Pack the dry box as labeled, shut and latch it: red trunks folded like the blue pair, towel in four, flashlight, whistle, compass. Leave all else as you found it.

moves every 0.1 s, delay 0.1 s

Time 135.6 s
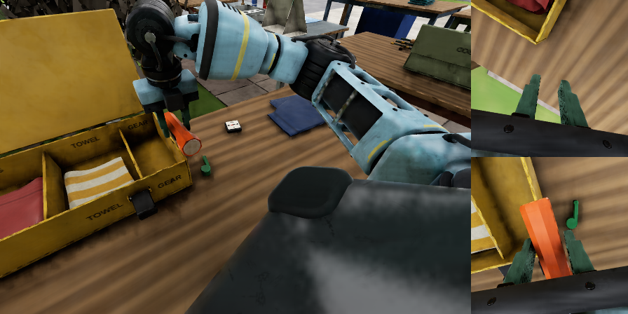C545 R467575350496600507587500549039e543541352 L358567250487598511575517436025e387536172 E451545

E611491
E613491
E594493
E561495
hold
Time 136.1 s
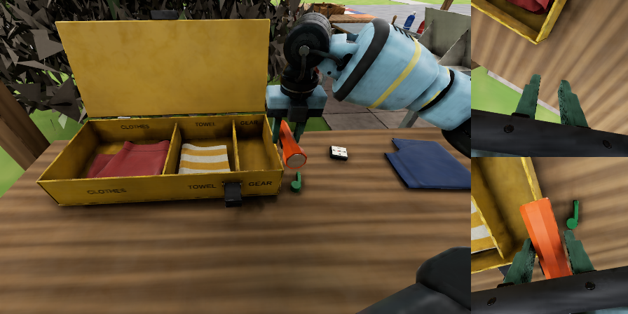C543 R533576349500600508600500497039e599541312 L388568319494598517531517407025e372537238 E482542

hold
hold
hold
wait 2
R499499503
R497499507
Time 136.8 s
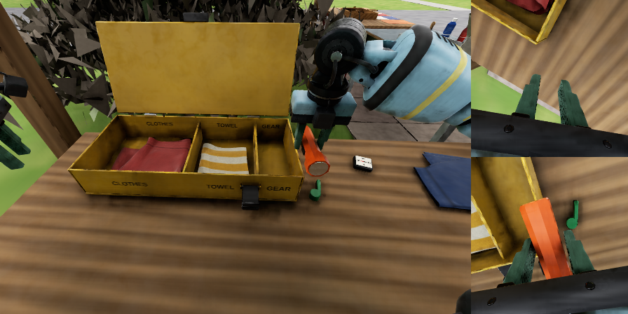C542 R541576347501600508600500491039e605542305 L394568327495598517524517405025e373537247 E486542

R495500512
R493500517
R490499524
R489499528
R488500529
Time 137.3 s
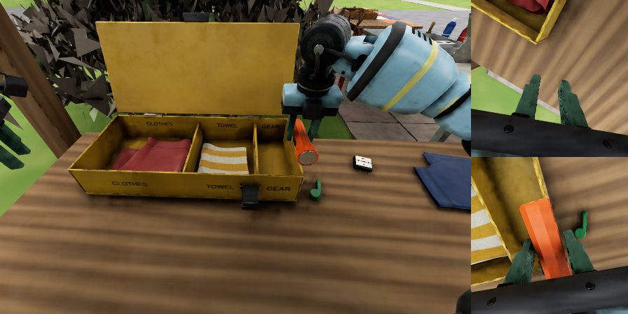C542 R537576356501600507600500491039e598541308 L394568327495598517524517405025e373537247 E486542

R488500530500499500500
R488499529
R488499529
R488502530
R488505529
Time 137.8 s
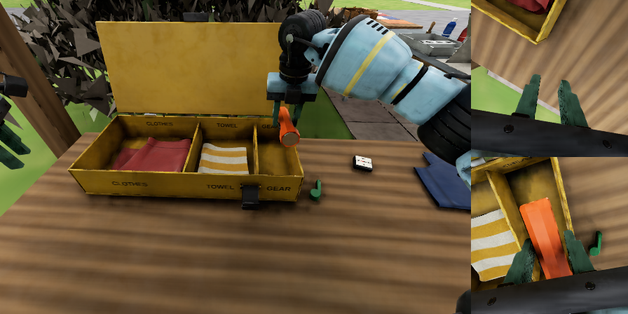C542 R530576372501600506600500491039e583539313 L394568327495598517524517405025e373537247 E486542

R489512526
R492519521
R495526513
R498530506
R500532502
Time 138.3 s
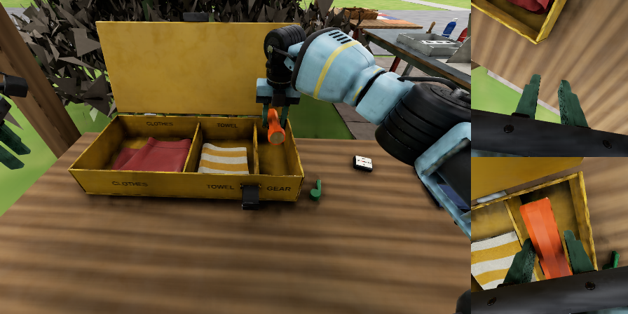C542 R526586383501600507600500491039e568540315 L394568327495598517524517405025e373537247 E486542

R500531501
R500526501
R500521500
R500515499
R501510500
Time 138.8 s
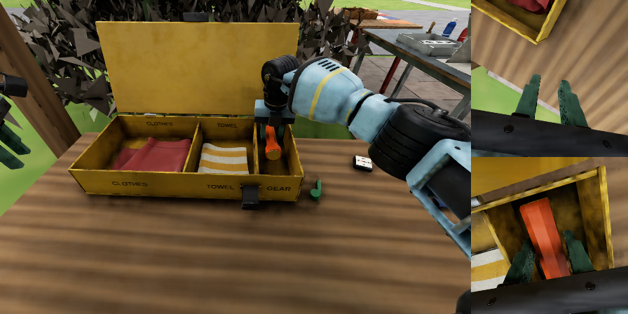C542 R526600383501600507600500491039e568548315 L394568327495598517524517405025e373537247 E486542

R501508500
R500508499
R500508499
R500508500
R500509500
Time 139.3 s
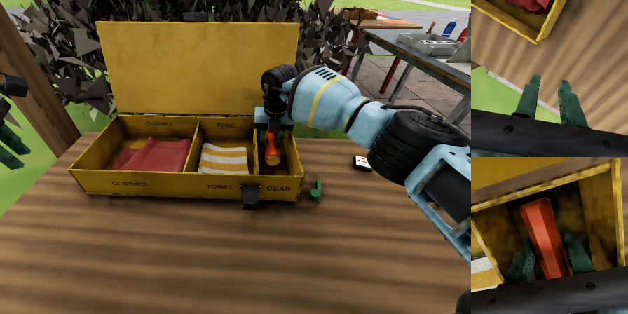C542 R526605383501600507600500491039e568550315 L394568327495598517524517405025e373537247 E486542

R499509500
R500505500
R500501500
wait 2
R500500500
R501501500
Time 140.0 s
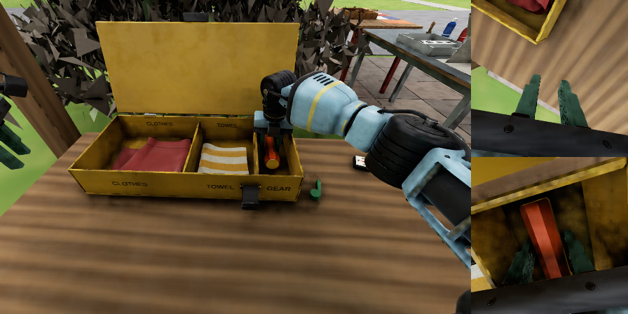C542 R526608383501600507600500491039e568552315 L394568327495598517524517405025e373537247 E486542

R501502500
R501502500500500500515
R501501500500500500504
hold
R500500500500500500496
